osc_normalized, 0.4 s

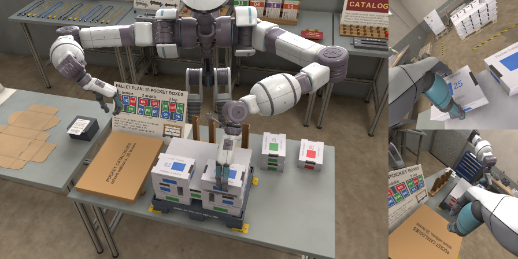R 476 -421 1086, 0 0 -100, 12 99 0, 20, tips 22 38 153, 30 78 155, 6 78 154. L 766 70 992, 0 -1 -100, -99 17 -1, 106, tips 22 5 154, 30 -121 155, 5 -123 154. Base. Camera 1657 38 2035, -74 -6 -67, -4 100 -5

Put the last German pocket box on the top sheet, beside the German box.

[0.000, 0.000, 0.000, 0.000, 0.000, 0.000, 0.67, 0.000, 0.000, 0.000, 0.000, 0.000, 0.000, 0.000, 0.000, 0.000, -0.009, 0.002, -0.101, 0.016, -0.011, 0.014, -0.54, -0.011, 0.004, 0.003, 0.000, 0.000, 0.000, 0.000, 0.000, 0.000, 0.000, 0.000, 0.000]
